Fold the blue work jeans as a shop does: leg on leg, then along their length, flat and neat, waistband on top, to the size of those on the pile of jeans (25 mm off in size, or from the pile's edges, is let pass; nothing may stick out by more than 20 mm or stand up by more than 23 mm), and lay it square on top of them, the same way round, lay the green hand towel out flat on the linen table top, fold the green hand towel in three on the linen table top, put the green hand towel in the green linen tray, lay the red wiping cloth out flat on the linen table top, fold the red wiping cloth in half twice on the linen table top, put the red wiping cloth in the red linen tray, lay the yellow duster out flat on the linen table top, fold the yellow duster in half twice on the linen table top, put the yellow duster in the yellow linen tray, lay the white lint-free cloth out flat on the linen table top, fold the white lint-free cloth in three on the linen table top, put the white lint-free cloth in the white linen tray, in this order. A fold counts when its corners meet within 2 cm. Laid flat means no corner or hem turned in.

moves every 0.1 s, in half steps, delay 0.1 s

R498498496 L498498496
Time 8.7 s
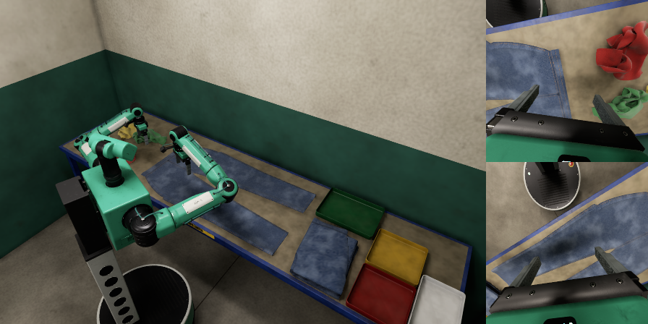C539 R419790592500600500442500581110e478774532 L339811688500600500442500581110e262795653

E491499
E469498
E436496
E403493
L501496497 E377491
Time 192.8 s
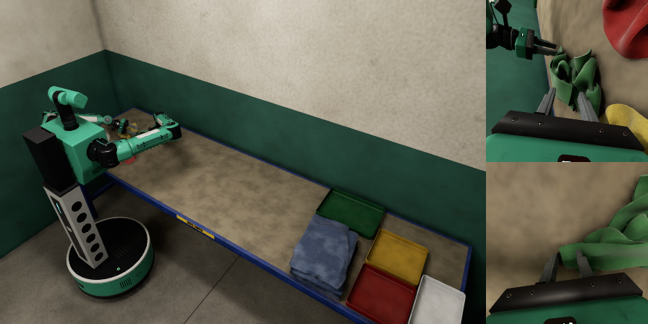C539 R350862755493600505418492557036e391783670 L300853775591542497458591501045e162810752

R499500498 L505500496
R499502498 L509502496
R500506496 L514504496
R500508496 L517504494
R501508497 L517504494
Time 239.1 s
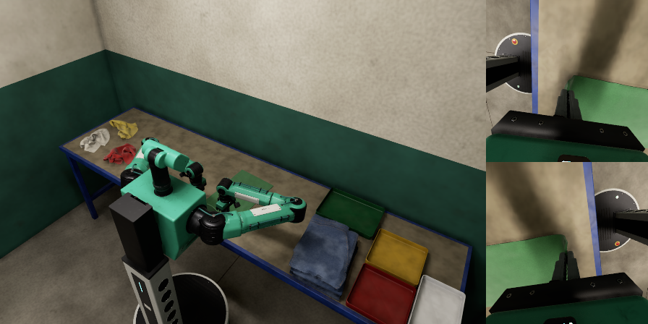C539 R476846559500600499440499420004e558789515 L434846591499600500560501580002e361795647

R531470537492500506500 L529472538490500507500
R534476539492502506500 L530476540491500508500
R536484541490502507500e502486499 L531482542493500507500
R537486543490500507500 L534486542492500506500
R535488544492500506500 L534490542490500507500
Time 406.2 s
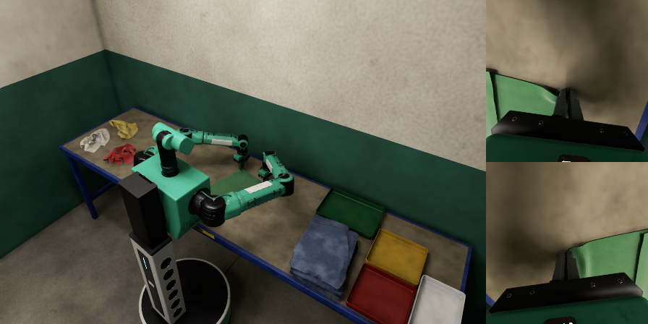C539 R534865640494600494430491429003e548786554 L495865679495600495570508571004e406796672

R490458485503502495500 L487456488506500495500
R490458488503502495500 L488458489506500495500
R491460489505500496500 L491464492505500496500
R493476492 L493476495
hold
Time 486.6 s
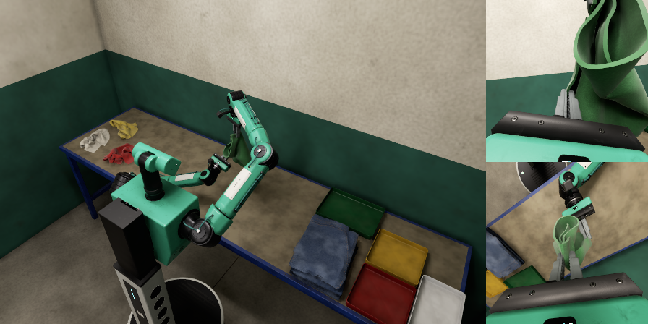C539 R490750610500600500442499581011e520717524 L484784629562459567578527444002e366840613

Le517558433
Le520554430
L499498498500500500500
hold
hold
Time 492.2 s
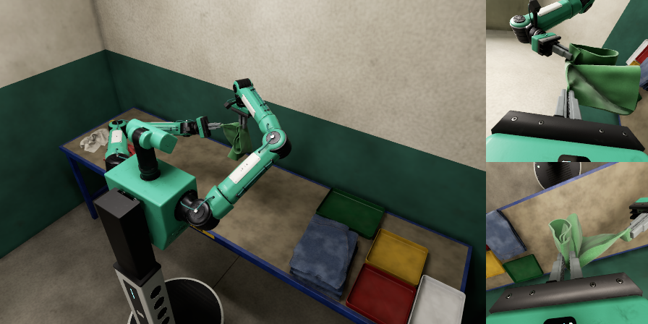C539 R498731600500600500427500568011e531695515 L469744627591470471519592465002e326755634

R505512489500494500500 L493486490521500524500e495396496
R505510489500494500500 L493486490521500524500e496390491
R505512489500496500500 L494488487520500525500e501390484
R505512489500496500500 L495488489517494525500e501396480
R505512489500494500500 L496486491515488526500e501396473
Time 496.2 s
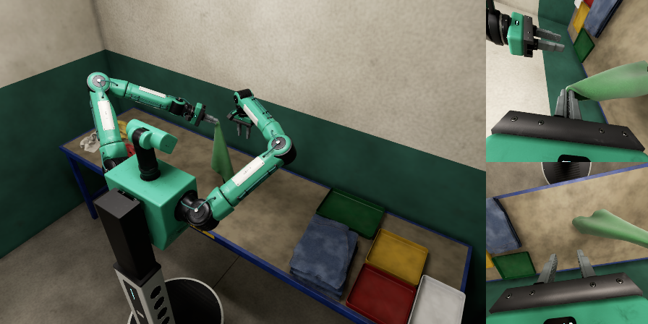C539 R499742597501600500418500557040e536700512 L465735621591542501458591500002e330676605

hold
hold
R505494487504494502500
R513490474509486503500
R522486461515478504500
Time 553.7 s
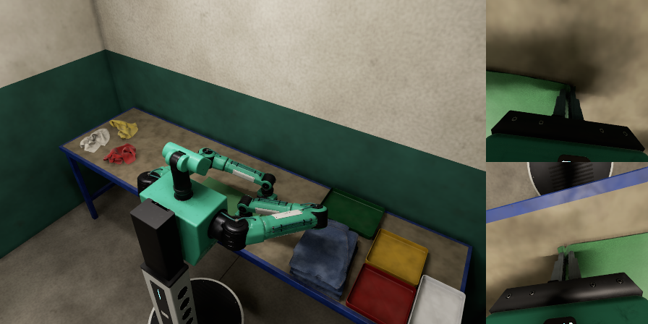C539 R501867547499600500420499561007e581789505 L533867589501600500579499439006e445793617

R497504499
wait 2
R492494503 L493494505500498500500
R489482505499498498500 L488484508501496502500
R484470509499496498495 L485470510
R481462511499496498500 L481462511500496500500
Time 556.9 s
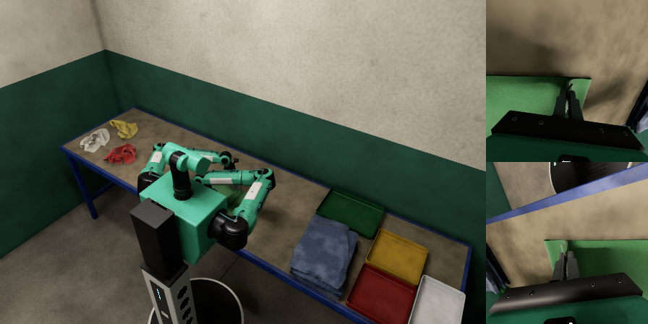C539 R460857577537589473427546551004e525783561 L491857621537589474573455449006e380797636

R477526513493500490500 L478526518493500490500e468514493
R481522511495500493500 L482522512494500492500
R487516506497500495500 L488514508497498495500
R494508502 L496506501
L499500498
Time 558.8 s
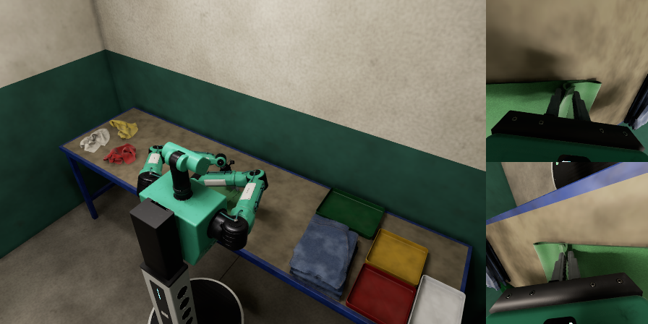C539 R457862579541586470430551549014e516788563 L488862624542586471570449450023e373801634

R510494493502500503511 L508494490503500505512
R510494493502500503500 L509494492503500505500
R507494493502500503500 L509492492502500503500
R505494494
hold
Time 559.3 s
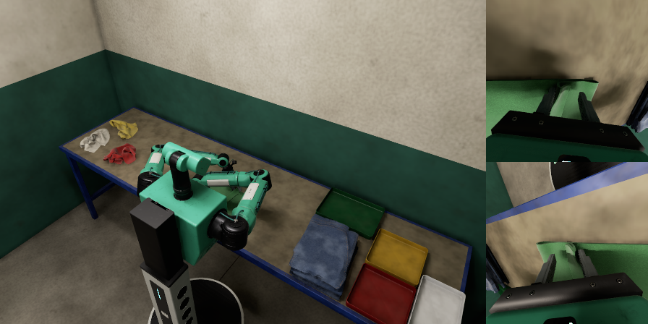C539 R459861578539588472428548551045e521787562 L490861622539588473572453449046e377799635

hold
hold
hold
R501502497507500510505 L501502497507500510504
R501506497514500520503 L502504499514500520500
R504506495517500525500e550500480 L505504497519500524500
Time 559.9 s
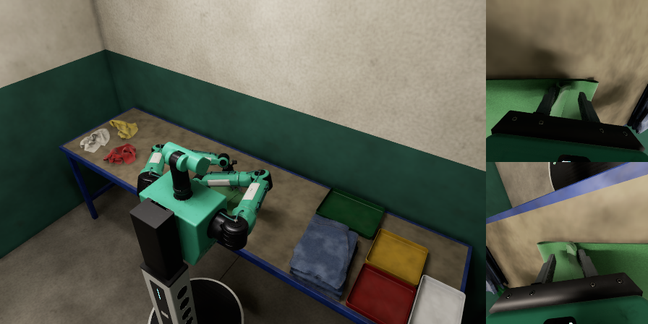C539 R459861578537589474427545552051e523787561 L490861622536590474573456448050e378799635

R504506495516500523500 L503504498519500524500
R501504497516500523500 L499504498516500523500
R499504498516500523500 L499502498516498523500
R499504498516500520500 L499504498515500521500e547480502
R499506498515500519505 L499506498514500520500
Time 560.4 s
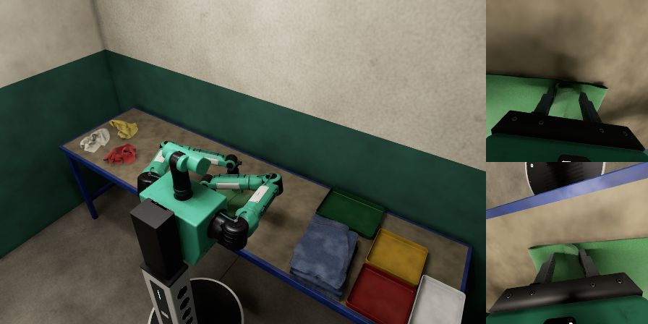C539 R459863578516598488420520556048e536788555 L490863622516598489581481444050e390794637

R497506499514500520500 L498504501514500520500
R497506499514500520496 L497504499514500520500
R498506501514500520500 L497504499515500519500
R496504501512500518500 L496504501514500517500
R491502504508500512500 L491502504508500512500
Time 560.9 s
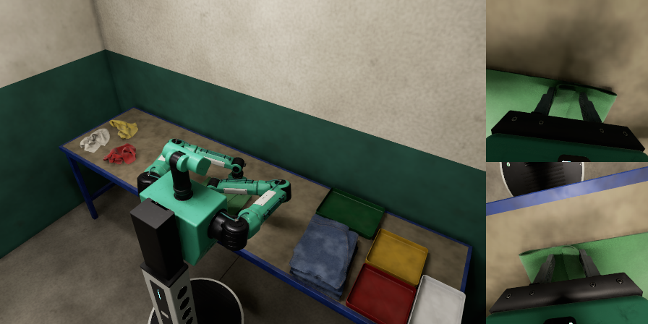C539 R459865578498600501418498558050e546792548 L490864622498600502582503443050e401790636

R484500509 L484500509
R479500512 L477500513
R479500515 L477500513
R480500514 L480498514
R482500512 L482498512
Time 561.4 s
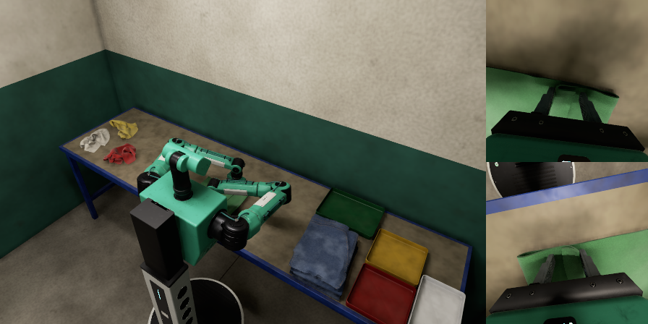C539 R455865581493600504418492557050e545794549 L486865625493600505582509443050e400789636

R481500511 L481498511
R479498512e480496514 L481500511
R479500512 L481500511
R482500510 L482498510
R491500504 L489498505
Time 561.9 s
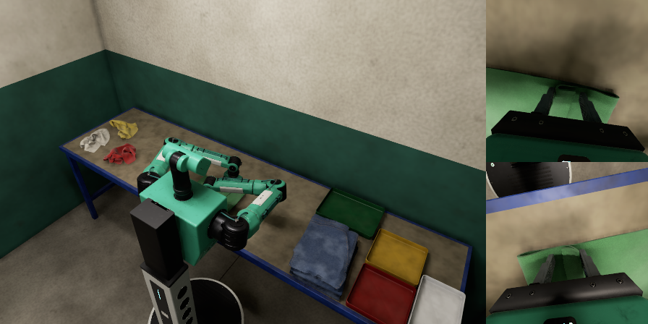C539 R449865585493600504418492557050e539794552 L481865629493600505582509443050e395789637

hold
hold
R499496498502500503500 L499496498502500503500
R497492499506500505500 L499494498503500505500
R497492499506500505500 L499494498505500507500
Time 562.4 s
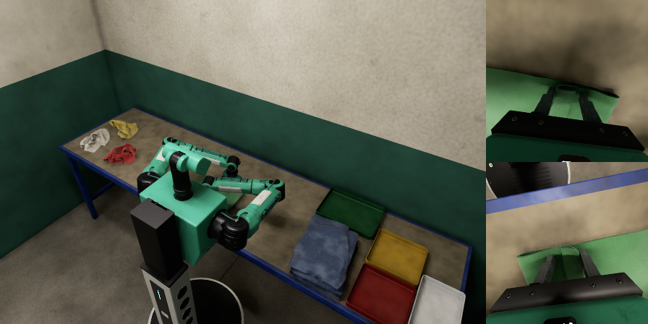C539 R448865586492600505419491557050e538794553 L479865630492600505582510443050e394789637

R497492502505502507500 L497494499505500507500e514488500
R492494506 L491494504
R486496507 L486496507
R482498510 L482500510
R484498509 L484498509
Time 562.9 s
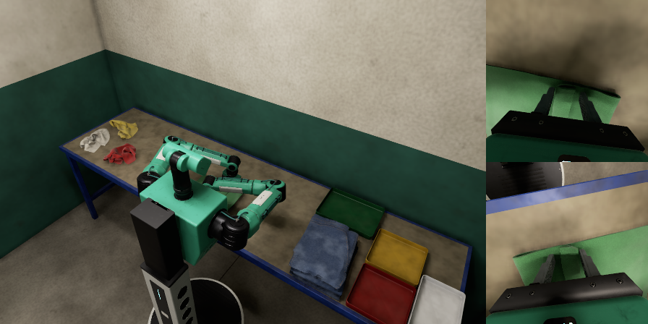C539 R446864587489599508419486558050e538795552 L477864631488599508581514443050e394787637

R484498509 L484498509
R485498510 L484498509
R484500509 L484498509
R484500509 L484498509
R491498504 L489498505
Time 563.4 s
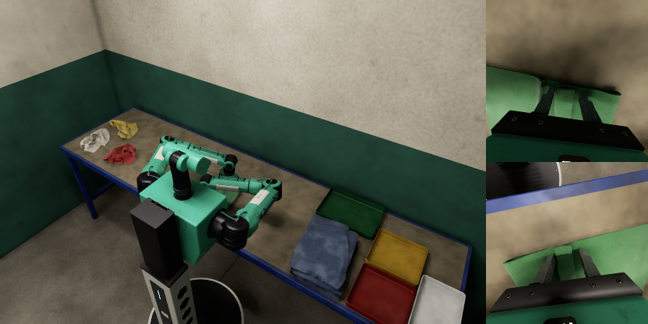C539 R442864590489599508419486558050e534795555 L473864634488599508581514443050e390786638

R497498499
hold
hold
R500490500501500497503 L501488497498500497497
R500480500497500495496 L501480497495500493500
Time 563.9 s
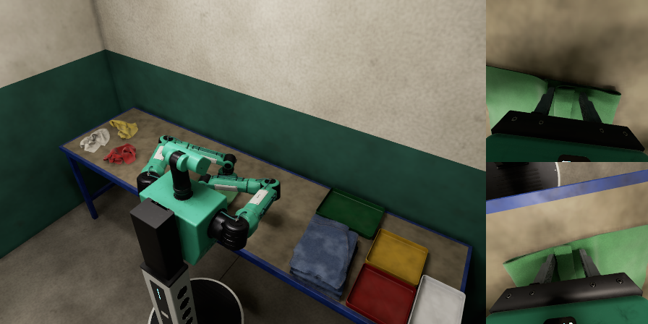C539 R440864591489599508419486558050e533796555 L471864635488599508581514443050e388786638

R499474498494498492500 L499476496497500492497
R497476499494500492496 L496480498495500493495
R488482508495500493500 L487482506495500493500
R477488513497500495496 L479486515495500493496
R472490516497500495500 L471490518497500495500
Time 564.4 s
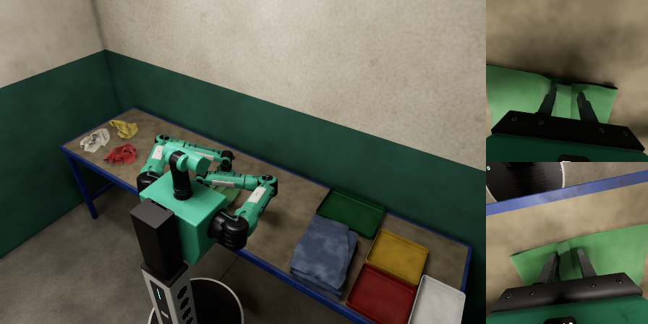C539 R439858592495600504419493558042e528792558 L470859636495600504582507443042e382785638

R473490516497500495496e459488518 L470490516497500495496
R473490516497500495500 L471490515497500495500
R476490514497500495500 L476490514497500495500e469492497
R486492507 L484492509
hold
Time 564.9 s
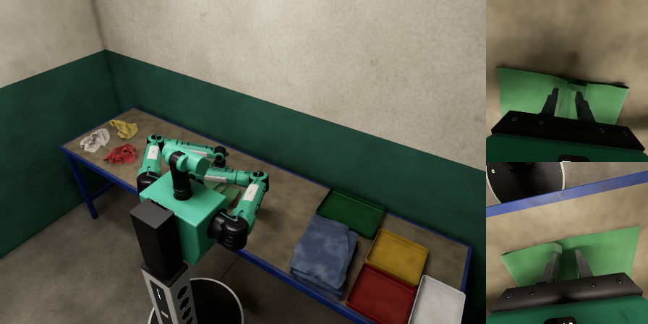C539 R432856597500600500418500558034e517789563 L463857641500600500582500443034e372784637

hold
R501498497
hold
hold
R501498497
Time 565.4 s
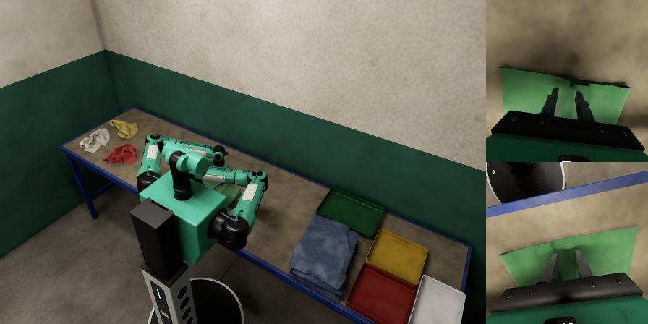C539 R431856598500600500418500558034e516789563 L462857641500600500582500443034e371783637

hold
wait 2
R502510496502500499503 L501508497495500493497
R504522495502500499497 L501518497491500487494
R502528496500500500500 L501522497490500485500
R503524498 L502520496491500487500
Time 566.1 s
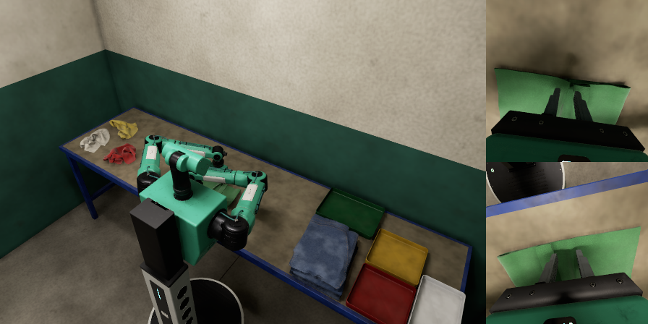C539 R431859597500600500418500558030e516790563 L462859641505600497582494443028e369785636

R502514496 L501512497494500492500
R502504496
hold
hold
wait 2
R501504497 L501504497
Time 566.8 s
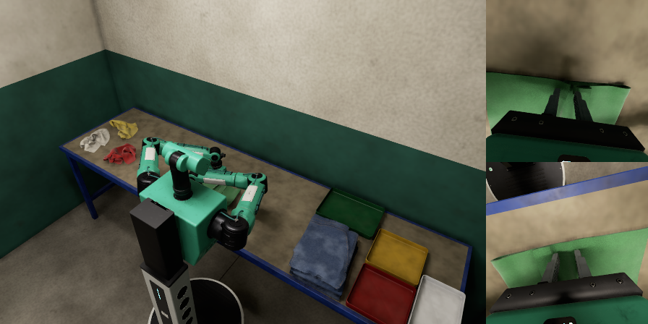C539 R432862597500600500418500558031e517792562 L462862641511599492581487443028e366787636

R501512497 L501512497
R499514498 L501514497
R499510498 L501510497
R501506497 L501506497
R501506497 L501506497
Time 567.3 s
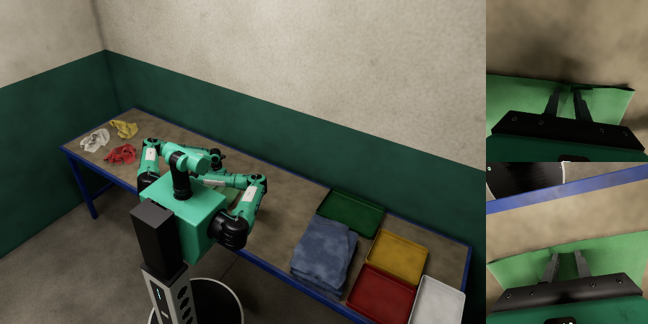C539 R432865597500600500418500558031e516794562 L462865641511599492581487443028e366789635

R502504499 L501504497
R501502497 L499504498
R501502497
hold
L501500497
hold
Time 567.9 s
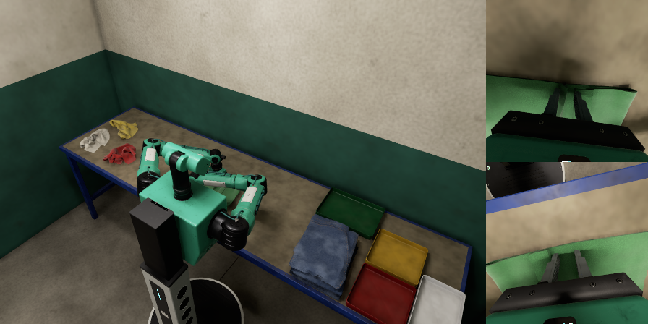C539 R432866597500600500418500558031e516795562 L462866641511599492581487443028e366789635

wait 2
R501502497 L501502497
hold
R501502497 L501504497
R501504497
R501504497500500500497 L501502497500500500497
L501502497500500500497
L501504497500500500497
hold
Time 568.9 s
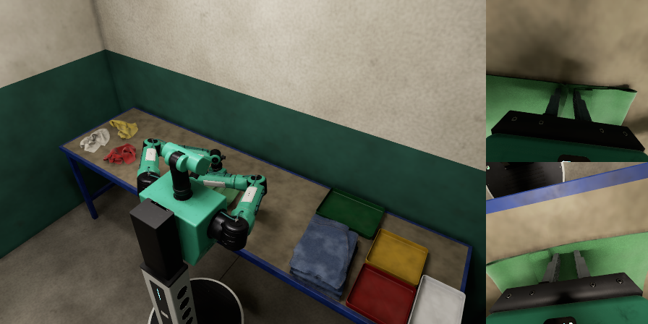C539 R432867597500600500418500558028e516795562 L462866641511599492581487443023e366789635

R501504497500500500496 L499502498500500500497
hold
R502502499500500500496 L501504497500500500497
hold
R502504499500500500495 L501502497500500500497
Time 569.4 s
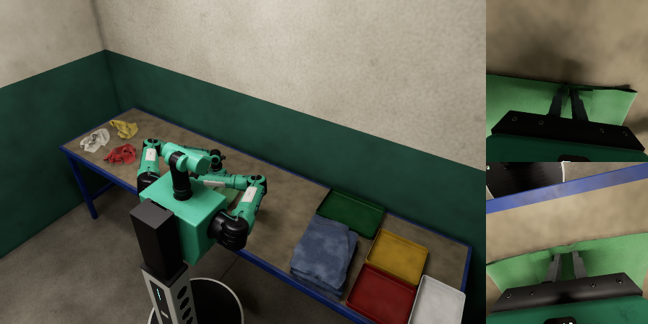C539 R432867597500600500418500558022e516795562 L462866641511599492581487443018e366790635

hold
R501504497500500500496 L501504497500500500497
hold
hold
hold
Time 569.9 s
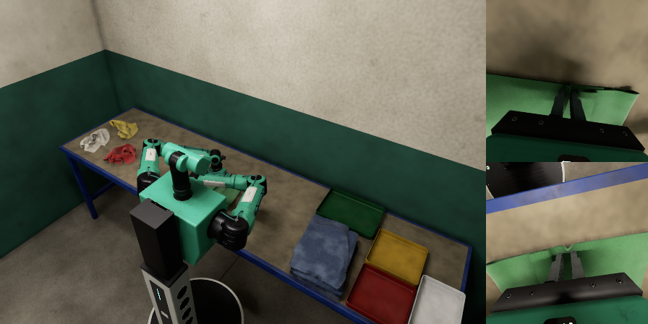C539 R432867597500600500418500558015e516795562 L462866641511599493581487443012e366790635

R501502497500500500495 L501502497500500500497
hold
R502504499500500500495 L501504497499500498497
hold
R501504497500500500497 L501502497500500500500
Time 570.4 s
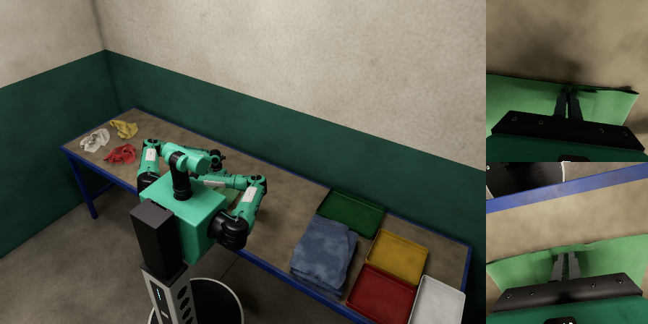C539 R432867597500600500418500558007e516795562 L462866641511599492581487443005e366790635

hold
hold
L501504497500500500490
hold
hold
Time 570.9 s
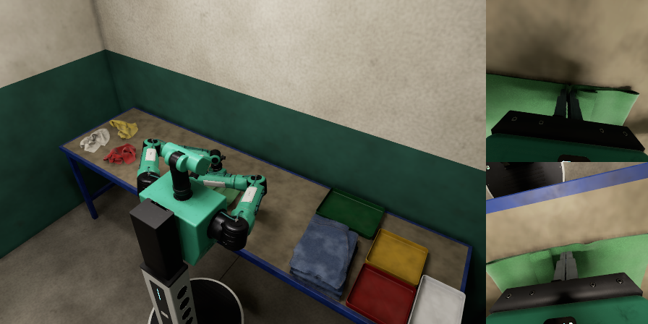C539 R432867597500600500418500558000e516795562 L462866641511599493581487443004e366790635

hold
hold
L501502497
hold
L501504497
hold
hold
hold
hold
hold
hold
hold
L501502497
hold
L501504497
hold
hold
hold
hold
hold
hold
hold
hold
hold
L501502497
hold
L501504497
hold
hold
hold
hold
hold
hold
hold
hold
hold
hold
hold
L501502497
hold
L501504497
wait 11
R501498497500500500507
R501494497500500500510
R501490497
R499488496500500500513
R499488498
R496488501500500500512
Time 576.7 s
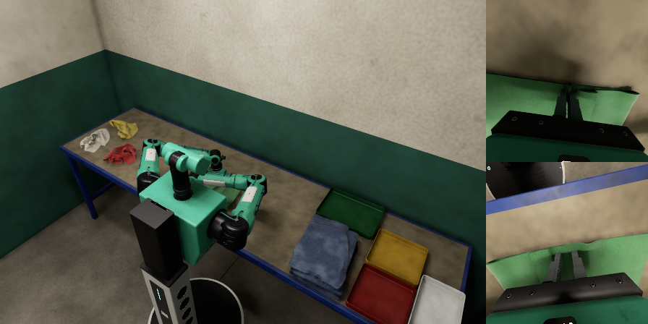C539 R432865597500600500418500558023e516794562 L462866641511599493581487443004e366790635

R496488501
R496488501500500500513
R497488502
R497488502
hold
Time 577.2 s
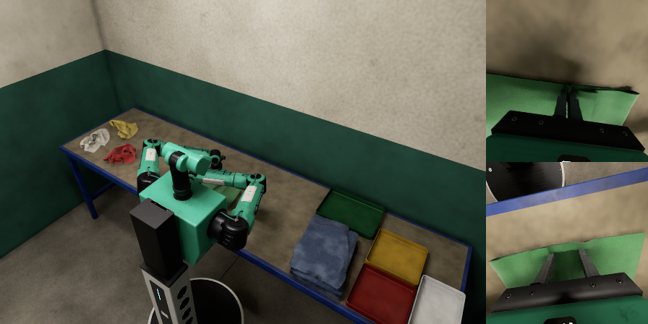C539 R430862598500600500418500558048e515793563 L462866641511599493581487443004e366790635

hold
hold
R504510495
R509522492
R507522493
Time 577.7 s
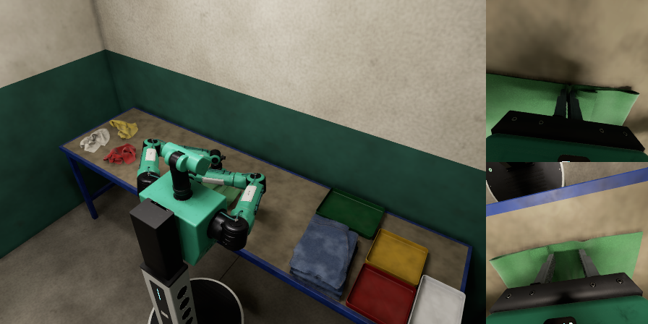C539 R430862598500600500418500558048e515793563 L462866641511599493581487443004e366790635

R503514498
R502508499
R501506497
R501506497
R501506497
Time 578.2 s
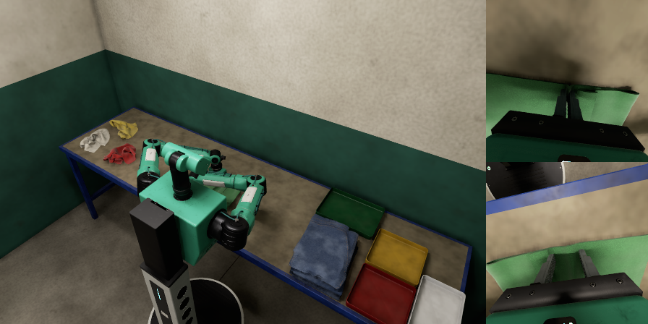C539 R431866597500600500418500558048e515795562 L462866641511599493581487443004e366790635

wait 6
R502502499
hold
R501504497501500502495
hold
R501504497501500502495
R500504500
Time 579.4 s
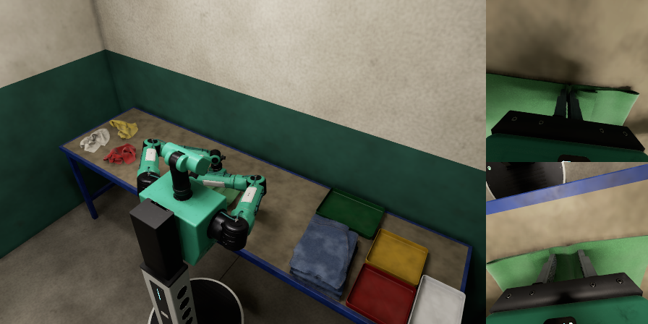C539 R431866597501600500418501558043e515796562 L462866641511599493581487443004e366790635

hold
R499504498501500502497
R499502498501500502509
hold
R502504499501500502497
R502504499
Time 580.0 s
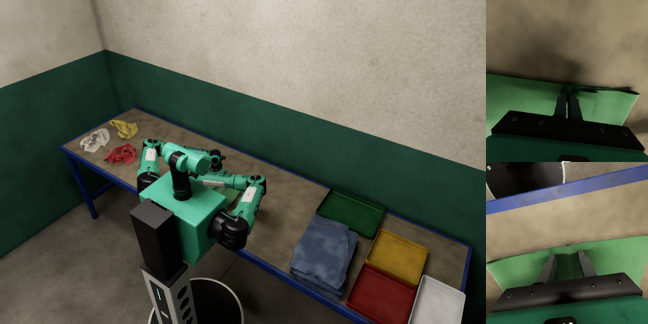C539 R431866597501600500418500558042e515796562 L462866641511599493581487443004e366790635

hold
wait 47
R501502497501500502494
hold
hold
R500504500
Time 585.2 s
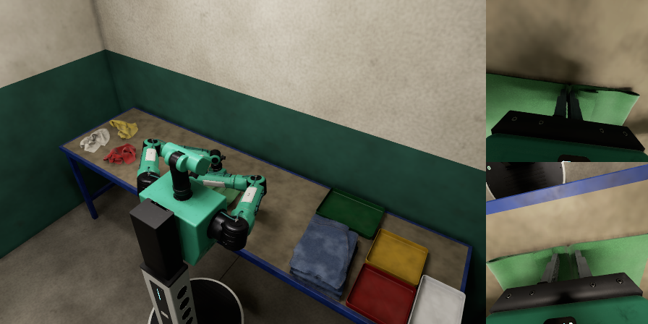C539 R431866597500600500418500558032e516796562 L462866641511599493581487443004e366790635

R500504500500500500495
hold
hold
R501504497501502502497
R501504497501502502490
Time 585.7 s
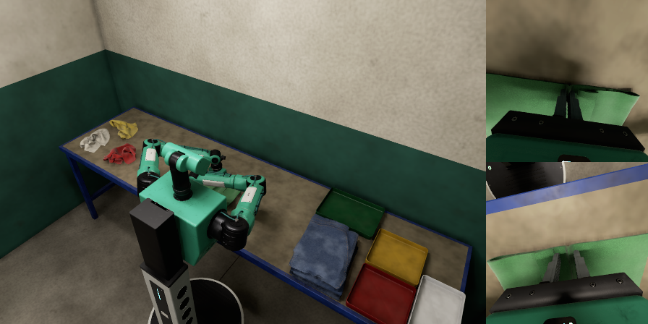C539 R431866597501600500418501557027e515796562 L462866641511599493581487443004e366790635

R499502498
R499504498501500502504
hold
R501502497501500502497
hold
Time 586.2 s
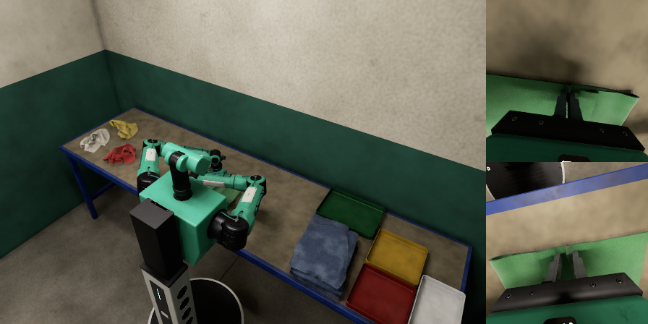C539 R431866597500600500419500558022e515796562 L462866641511599493581487443004e366790635

R502504499
hold
R502504499498500501495
hold
hold
